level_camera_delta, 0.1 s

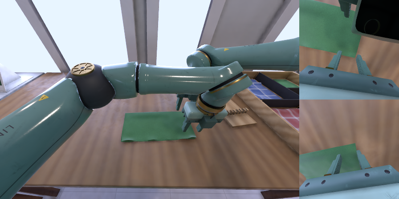R 155 333 315, -6 100 -5, 100 6 3, 46. L 158 332 209, -6 100 5, 100 6 3, 46. Base. Head 0 42. Camera 382, 0 67 74, 100 0 0

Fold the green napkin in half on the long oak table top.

R501504501 L502504500500500500500 B500500500 E501500
